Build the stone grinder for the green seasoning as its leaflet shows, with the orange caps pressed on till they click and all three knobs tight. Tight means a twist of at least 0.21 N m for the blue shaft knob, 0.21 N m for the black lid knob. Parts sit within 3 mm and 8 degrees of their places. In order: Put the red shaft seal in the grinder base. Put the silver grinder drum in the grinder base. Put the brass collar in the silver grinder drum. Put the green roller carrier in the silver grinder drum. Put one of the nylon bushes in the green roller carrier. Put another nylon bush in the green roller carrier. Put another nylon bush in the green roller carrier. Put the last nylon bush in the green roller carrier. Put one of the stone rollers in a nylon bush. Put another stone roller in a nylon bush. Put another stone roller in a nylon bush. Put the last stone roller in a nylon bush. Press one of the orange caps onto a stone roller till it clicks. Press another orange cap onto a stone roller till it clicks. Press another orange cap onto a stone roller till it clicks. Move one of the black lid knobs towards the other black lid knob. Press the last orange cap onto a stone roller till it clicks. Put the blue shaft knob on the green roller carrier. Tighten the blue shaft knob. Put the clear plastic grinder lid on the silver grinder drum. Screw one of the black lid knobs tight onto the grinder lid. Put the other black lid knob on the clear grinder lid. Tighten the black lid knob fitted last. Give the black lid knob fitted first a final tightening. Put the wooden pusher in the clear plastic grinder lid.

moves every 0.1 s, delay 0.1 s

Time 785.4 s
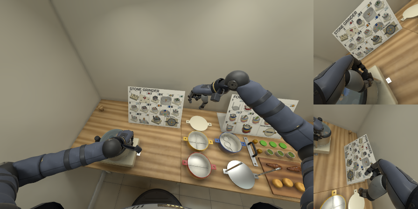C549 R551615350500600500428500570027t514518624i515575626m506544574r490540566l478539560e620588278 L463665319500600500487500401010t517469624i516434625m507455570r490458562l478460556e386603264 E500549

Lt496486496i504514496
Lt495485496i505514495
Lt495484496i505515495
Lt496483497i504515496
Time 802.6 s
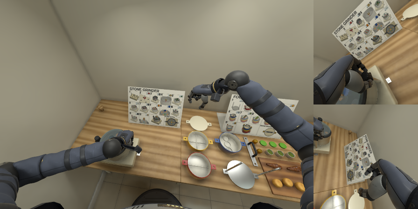C549 R551615350500600500428500570027t514518624i515575626m506544574r490540566l478539560e620588278 L463665319500600501487500401011t517471624i515433625m507455570r490458562l478460556e386603264 E500549

Lt497486497i502514497
hold
Lt496486496i503513496
Lt496486496i504514496
Lt495485496i505514496
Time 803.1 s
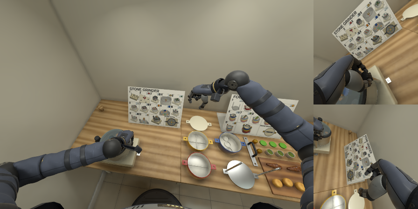C549 R551615350500600500428500570027t514518624i515575626m506544574r490540566l478539560e619588278 L463665319500600500487500401009t515469625i518435625m507455570r490458562l478460556e386603264 E500549

Lt495483496i504515496
Lt495483497i503515496
Lt496483497
Li500511497
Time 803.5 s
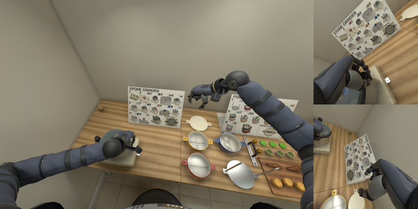C549 R551614350500600500428500570027t514518624i515575626m506544574r490540566l478539560e619588278 L464665319500600500487500401003t512467625i524443624m507455570r490458562l478460556e386603265 E500549

Lt490497499i505495502
Lt488500498i507491502
Lt488501498i506490502
Lt496502498i500492500
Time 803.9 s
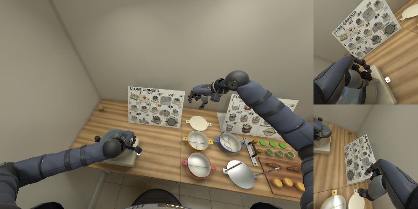C549 R551614350500600500428500570027t514518624i515575626m506544574r490540566l478539560e620588278 L463665319500600500487500401005t502468625i530440625m507455570r490458562l478460556e386603265 E500549

L500500501t508505499i492492500
Lt515506500i486493500
Lt516504500i487496500
Lt510498500i492502500
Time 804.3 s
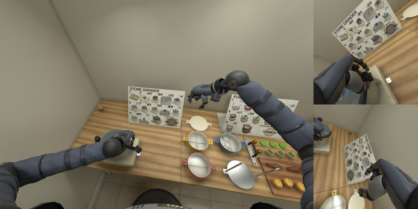C549 R551615350500600500428500570027t514518624i515575626m506544574r490540566l478539560e619588278 L463665319500600501487501401016t513474624i518430625m507455570r490458562l478460556e386603265 E500549

Lt504490498i498509498
Lt501485497i501515497
Lt497486497i502514497
hold
Lt497486496i503514496
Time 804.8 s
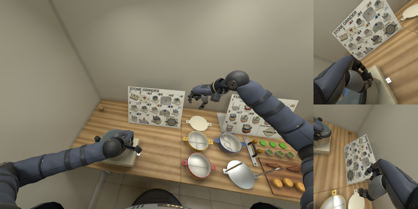C549 R551615350500600500428500570027t514518624i515575626m506544574r490540566l478539560e620588278 L463665319500600500487500401010t516470624i515434625m507455570r490458562l478460556e386603264 E500549

Lt497486496i504514496
Lt496485496i505514496
Lt496484496i505514496
Lt495483497i504514496
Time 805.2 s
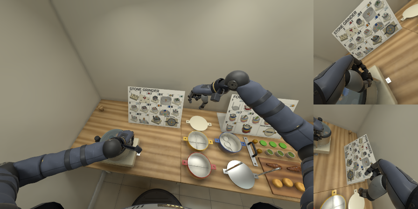C549 R551615350500600500428500570027t514518624i515575626m506544574r490540566l478539560e619588278 L463665319500600500487500401009t514470624i520436625m507455570r490458562l478460556e386603264 E500549

Lt495482497i502514496
Li500512497
Lt490496499i504498501
Lt489499498i506492502
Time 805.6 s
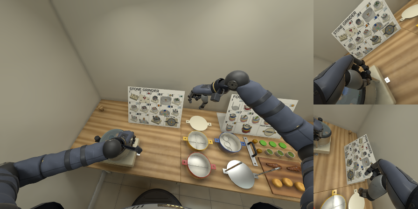C549 R551614350500600500428500570027t514518624i515575626m506544574r490540566l478539560e619588279 L464665318500600500487500401000t510466626i525447623m507455570r490458562l478460556e386603265 E500549

Lt488500499i507491502
Lt495500499i503493501
Lt505504499i495493500
Lt513505499i487492500
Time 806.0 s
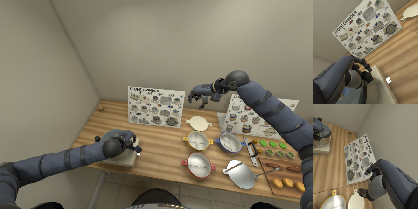C549 R551615350500600500428500570027t514518624i515575626m506544574r490540566l478539560e620588278 L463665319500600500487500401007t499469625i531437625m507455570r490458562l478460556e386603264 E500549

Lt517505499i485494500
Lt513501500i490499500
Lt506494499i496507499
Lt502487498i501514498
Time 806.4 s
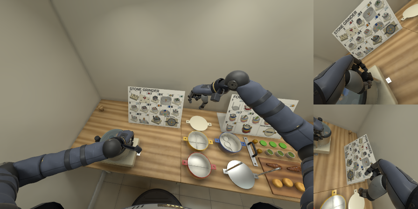C549 R551615350500600500428500570027t514518624i515575626m506544574r490540566l478539560e620588278 L463665319500600501487501401015t517473624i515430625m507455570r490458562l478460556e386603264 E500549

Lt500484497i502515497
Lt497486497i502514497
Li502513496
Lt496486496i503514496
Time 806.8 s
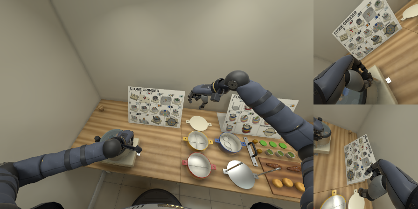C549 R551615350500600500428500570027t514518624i515575626m506544574r490540566l478539560e619588278 L463665319500600501487501401010t516470625i515434625m507455570r490458562l478460556e386603265 E500549

Lt496485496i505514496
Lt495484496i505514496
Lt495483496i504514496
Lt495482496i503514496
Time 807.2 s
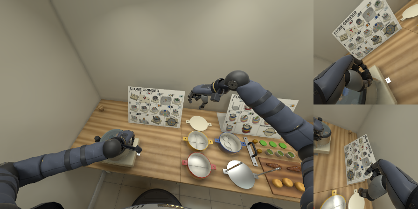C549 R551615350500600500428500570027t514518624i515575626m506544574r490540566l478539560e619588278 L464665319500600500487500401006t513468625i522439625m507455570r490458562l478460556e386603265 E500549

Lt496483497i501512497
Li500511497
Lt489498499i505494502
Lt487501498i507490502
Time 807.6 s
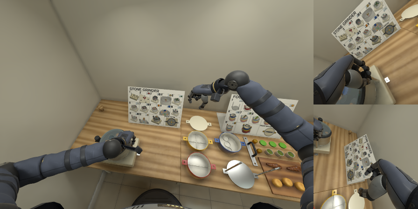C549 R551614350500600500428500570027t514518624i515575626m506544574r490540566l478539560e619588279 L464665318500600500487500401000t511465626i525448623m507455570r490458562l478460556e386603265 E500549

Lt489501498i506489502
Lt499502498i499491500
L500500500t510505500i491492500
Lt516505500i485493500
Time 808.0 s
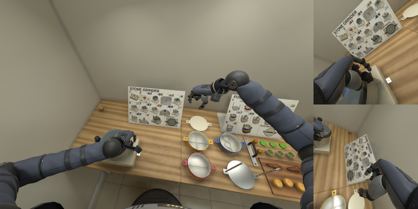C549 R551615350500600500428500570027t514518624i515575626m506544574r490540566l478539560e620588277 L463665319500600500487500401010t501470624i529435625m507455570r490458562l478460556e386603264 E500549

L501500499t515502500i487497500
Lt509497499i493504500
Lt503490498i499511499
Lt501485497i502515497
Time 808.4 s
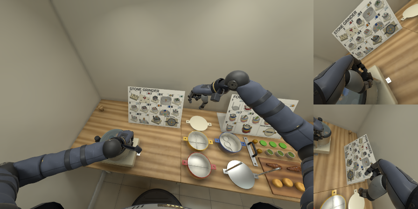C549 R551615350500600500428500570027t514518624i515575626m506544574r490540566l478539560e620588278 L463666319500600501487501401012t517471624i515433625m507455570r490458562l478460556e386603264 E500549

Lt497486497i502514497
hold
Lt496487496i503514496
Lt496486496i504514495
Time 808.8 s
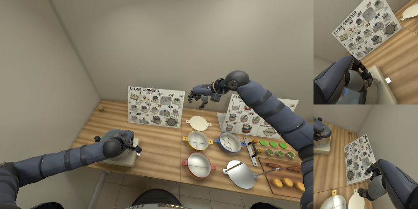C549 R551615350500600500428500570027t514518624i515575626m506544574r490540566l478539560e619588278 L463665319500600501487501401010t516470624i515434626m507455570r490458562l478460556e386603264 E500549

Lt495485496i505515495
Lt495484497i505514496
Lt495483496i504514496
Lt496482497i502514497
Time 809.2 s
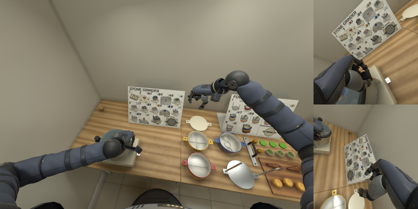C549 R551615350500600500428500570027t514518624i515575626m506544574r490540566l478539560e619588278 L464665319500600500487500401006t513468625i523440624m507455570r490458562l478460556e386603265 E500549

Li500511497
Lt490497499i504496501
Lt488500498i507491502
Lt488501498i507490502
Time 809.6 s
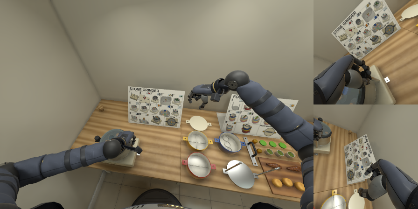C549 R551614350500600500428500570027t514518624i515575626m506544574r490540566l478539560e619588278 L464665318500600500487500401002t508467626i527444624m507455570r490458562l478460556e386603265 E500549

Lt495501499i501493501
Lt506504499i493492500
Lt514506500i487493500
Lt517505500i486495500
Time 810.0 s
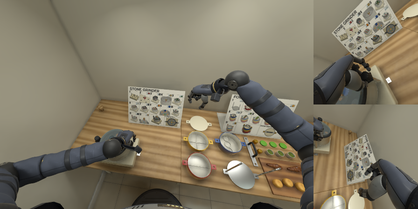C549 R551615350500600500428500570027t514518624i515575626m506544574r490540566l478539560e620588278 L463666319500600500487500401014t506472624i524432625m507455570r490458562l478460556e386603264 E500549

Lt512499500i491500500
Lt505492498i497508499
Lt501486497i501514498
Lt500485497i502515497
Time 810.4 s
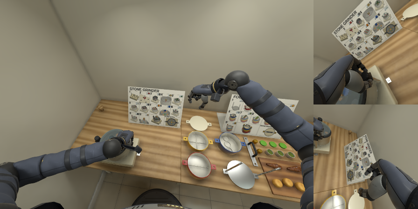C549 R551615350500600500428500570027t514518624i515575626m506544574r490540566l478539560e620588278 L463666319500600500487500401012t517471624i515433625m507455570r490458562l478460556e386603264 E500549

Lt497486497
Lt496487496i502513496
Lt496486496i504514496
Lt495485496i505514496
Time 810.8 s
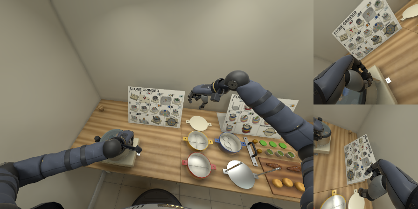C549 R551615350500600500428500570027t514518624i515575626m506544574r490540566l478539560e619588278 L463665319500600500487500401009t516469624i517435625m507455570r490458562l478460556e386603264 E500549

Li505514496
Lt494484497i503514496
Lt495483497i502514496
Lt496483497i501512497
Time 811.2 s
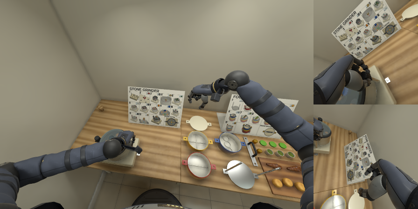C549 R551614350500600500428500570027t514518624i515575626m506544574r490540566l478539560e619588278 L464665318500600500487500401003t512467625i524442624m507455570r490458562l478460556e386603265 E500549

hold
Lt489499499i506493502
Lt487501498i508488502
Lt489502498i505488502
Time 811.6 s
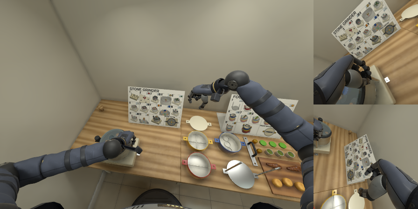C549 R551614350500600500428500570027t514518624i515575626m506544574r490540566l478539560e619588278 L464665319500600500487500401002t507467626i528444624m507455570r490458562l478460556e386603265 E500549

Lt500503499i497491501
Lt511506499i489492500
Lt516505500i485494500
Lt514501500i489498500
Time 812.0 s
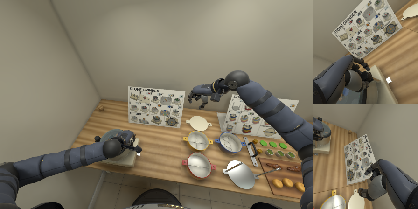C549 R551615350500600500428500570027t514518624i515575626m506544574r490540566l478539560e620588278 L463666319500600500487500401014t507473624i523431625m507455570r490458562l478460556e386603264 E500549

Lt507495499i494505499
Lt503488497i500512498
Lt501485496i502515497
Lt497486497i502514497
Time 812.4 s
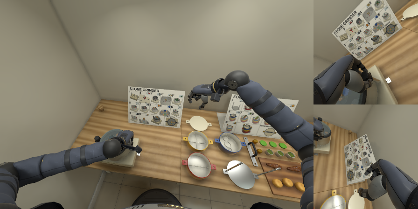C549 R551615350500600500428500570027t514518624i515575626m506544574r490540566l478539560e620588278 L463666319500600500487500401010t517470624i515434625m507455570r490458562l478460556e386603264 E500549

Li502513497
Lt496486496i503514496
Lt496486496i505514496
Lt495485496i505514496
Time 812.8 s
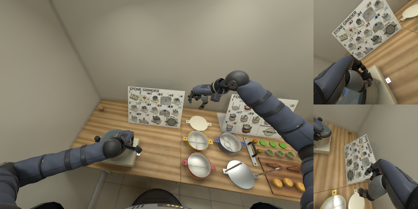C549 R551615350500600500428500570027t514518624i515575626m506544574r490540566l478539560e619588278 L463665319500600501487501401009t515469624i517435625m507455570r490458562l478460556e386603264 E500549

Lt495484497i504514496
Lt495483497i502514496
Li501513497
Lt497484496
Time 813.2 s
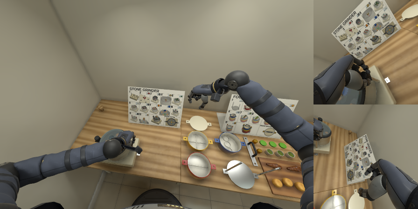C549 R551614350500600500428500570027t514518624i515575626m506544574r490540566l478539560e619588278 L464665318500600500487500401002t512466625i524443624m507455570r490458562l478460556e386603265 E500549

Lt490498499i505496501
Lt487501499i507491502
Li507490502
L498501503t497502499i501492501
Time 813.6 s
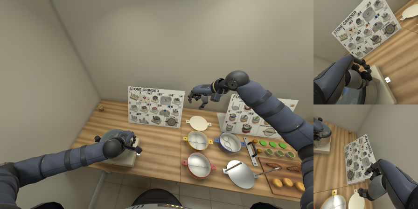C549 R551614350500600500428500570027t514518624i515575626m506544574r490540566l478539560e619588278 L463665319500600500487500401006t502469625i530440625m507455570r490458562l478460556e386603265 E500549

Lt508505499i492492500
Lt515506500i485493500
Lt516504500i486496500
Lt510498499i492502499
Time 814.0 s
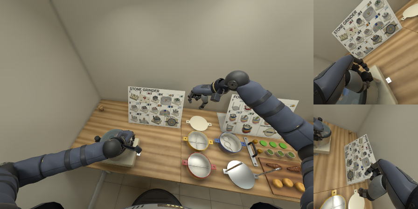C549 R551615350500600500428500570027t514518624i515575626m506544574r490540566l478539560e620588278 L463666319500600501487501401015t510473625i520430625m507455570r490458562l478460556e386603264 E500549

Lt504490498i498510499
Lt501485497i502515497
Lt497486497i502515497
hold
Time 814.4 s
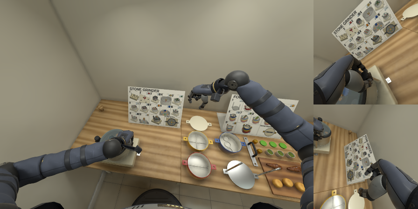C549 R551615350500600500428500570027t514518624i515575626m506544574r490540566l478539560e620588278 L463666319500600501487500401010t517470624i515434625m507455570r490458562l478460556e386603264 E500549

Lt496487496i503514496
Lt496486496i504514496
Lt495485496i505515495
Lt495484496i505515495
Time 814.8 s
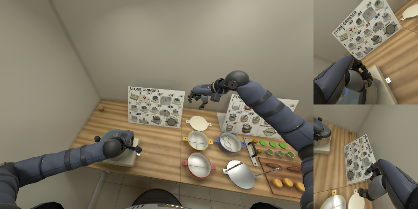C549 R551615350500600500428500570027t514518624i515575626m506544574r490540566l478539560e619588278 L463666319500600500487500401009t515469624i518435625m507455570r490458562l478460556e386603264 E500549

Lt495484497i504514496
Lt495483497i502514497
Li501511497
Lt498488498i500506499
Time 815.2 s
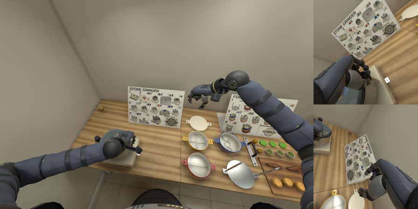C549 R551614350500600500428500570027t514518624i515575626m506544574r490540566l478539560e619588278 L464665318500600500487500401001t512466625i524444624m507455570r490458562l478460556e386603265 E500549

Lt495493498i502499500
Lt489499498i506491502
Lt487501498i507490502
Lt490503498i503490501
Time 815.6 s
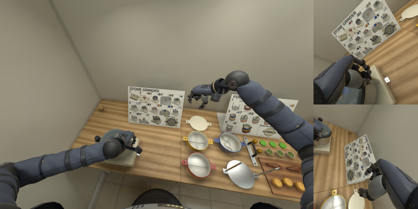C549 R551614350500600500428500570027t514518624i515575626m506544574r490540566l478539560e619588278 L464665318500600500487500401004t508467626i529442624m507455570r490458562l478460556e386603265 E500549

Lt502504499i495491501
Lt511506499i488492500
Lt514505500i486495500
Lt499499500i501501500
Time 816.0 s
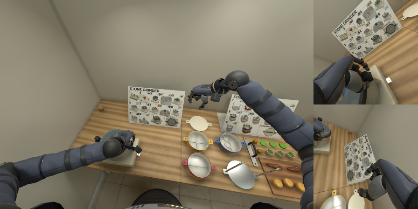C549 R551615350500600500428500570027t514518624i515575626m506544574r490540566l478539560e620588278 L463666319500600500487500401015t508473624i522431625m507455570r490458562l478460556e386603264 E500549

Lt502501501i498501501m499501503r500500502l500500501
Lt504502500i497500500m499501504r500502504l500500502
hold
L499499500i497500500m500500502r500501501
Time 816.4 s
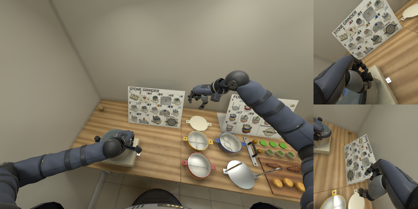C549 R551615350500600500428500570027t514518624i515575626m506544574r490540566l478539560e620588278 L463666319500600501487500401016t513475625i517431625m506456573r490459565l478460557e386603264 E500549

L499498500l501501502
L499498500
Ll500501501
hold
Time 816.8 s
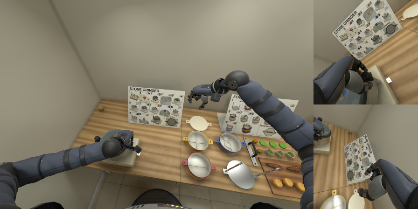C549 R551615350500600500428500570027t514518624i515575626m506544574r490540566l478539560e620588278 L463665319500600501487500401017t515476624i516430626m506456574r490460566l478461559e386603264 E500549

hold
Lt500495500i500506500
hold
Lt500495500i500506500r500500501l501500500
Lt500499500i500504499
Lt500495499i500508498m500500499r500500499l500500499
Lt500490497i501512496m500500497r500500497l500500497
Lt501488497i502514496
Lm500500497r500500497l501499497
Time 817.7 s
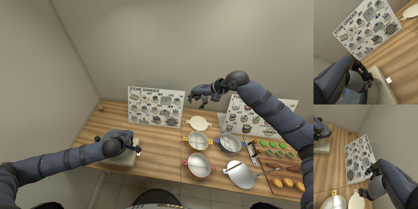C549 R551615350500600500428500570027t514518624i515575626m506544574r490540566l478539560e619588278 L463665319500600501487500401011t515472624i515435626m506456572r490460563l479461557e385603264 E500549

Lm500500497r500500497
Lt500489497m500500497r500500497l501499498
Lm500500497r500500497l500500498
hold
Lm500500497r500499497l500500498
hold
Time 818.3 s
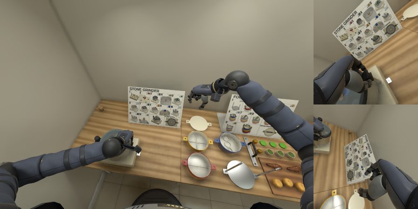C549 R551615350500600500428500570027t514518624i515575626m506544574r490540566l478539560e620588278 L463665319500600501487500401011t515471624i515435626m506456567r490460559l479460554e385603264 E500549

Lm500500497l500499498
Lm500500497r499499499
hold
hold
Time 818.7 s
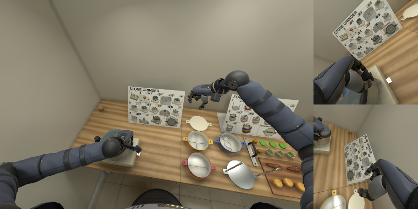C549 R551615350500600500428500570027t514518624i515575626m506544574r490540566l478539560e620588278 L463665319500600501487501401011t515471624i515435626m506456564r490459557l478459552e385603264 E500549

Lm500499500r500499499l500499499
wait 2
Lt500491498i501509498m500500501r500500501l500500501
Lt500502500i500498500m500501502r500501502l500501502
Lt500505500i500495500m500501503r500501503
Ll501501502
Lt501503500i499498500m500500502r500500502
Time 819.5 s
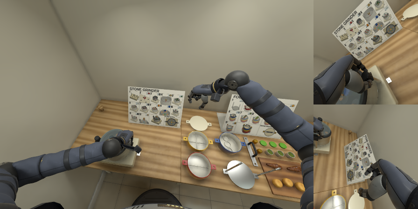C549 R551615350500600500428500570027t514518624i515575626m506544574r490540566l478539560e620588278 L463665319500600500487500401014t515473624i515432626m507456565r490459558l478459552e385603264 E500549

Lt502501500m500500502r500500502l501500502
hold
Lt501496499i500505499m500500502
Lt500489498i501511498r500500501
Lt500484497i502516497l500500501
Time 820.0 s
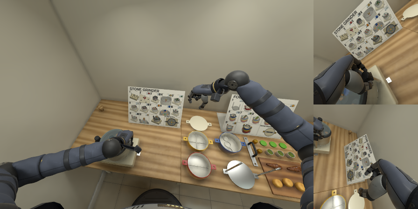C549 R551615350500600500428500570027t514518624i515575626m506544574r490540566l478539560e620588278 L463665319500600500487500401017t517475624i514430626m507456568r490459561l479459555e385603264 E500549

Lt497487497i503515497
Lr500500501
Lt496488497i503514496m500500501
Lt495487497i503515496
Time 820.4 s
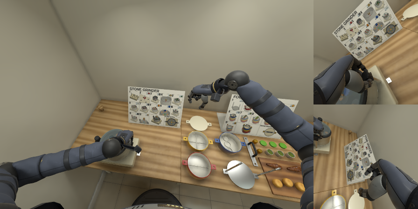C549 R551615350500600500428500570027t514518624i515575626m506544574r490540566l478539560e619588278 L463665319500600501487501401010t517470624i516434626m507456568r490459562l479459556e385603264 E500549

Lt495486497i505515496
Lt494484497i505516496
Lt495483497i504516496
Lt497483497i502516496
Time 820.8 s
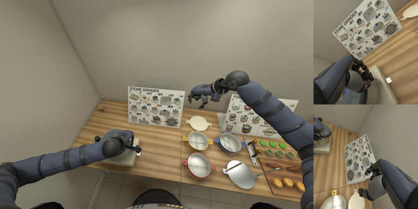C549 R551615350500600500428500570027t514518624i515575626m506544574r490540566l478539560e620588278 L463665319500600500487500401008t510470625i523437626m507456569r490459562l479459556e385603264 E500549

Lt499482497i500515496
Lt503487498i499512497
Lt500492499i500505498
Lt495498499i504499499
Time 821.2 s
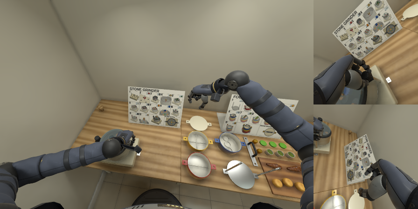C549 R551615350500600500428500570027t514518624i515575626m506544574r490540566l478539560e619588278 L463665319500600500487500401004t504467625i528441626m507456569r490459562l479459556e385603265 E500549

Lt493500499i504496500
Lt497503499i500494500
Lt506506500i494492501
Lt513508500i487492500
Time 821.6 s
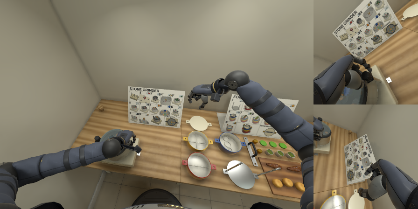C549 R551615350500600500428500570027t514518624i515575626m506544574r490540566l478539560e620588278 L463665319500600500487500401006t499468624i531438626m507456569r490459562l479459556e386603264 E500549

Lt514506500i486495500
Lt499499500i501501500
Lt502501500i497500500m500500504r500500502l500501501
Lt504501500m500500505l500500502
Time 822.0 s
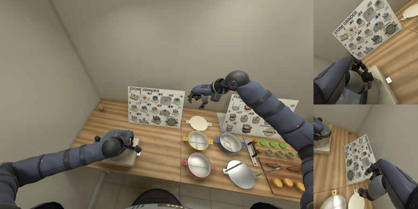C549 R551615350500600500428500570027t514518624i515575626m506544574r490540566l478539560e620588278 L463665319500600501487501401017t511475625i519430626m507456569r490459562l479459556e385603264 E500549

Lr500500502l500500502
L500499500t503506500i498495500r500500502l500500502
L500498500i499495500r500501502l501502502
L500496500
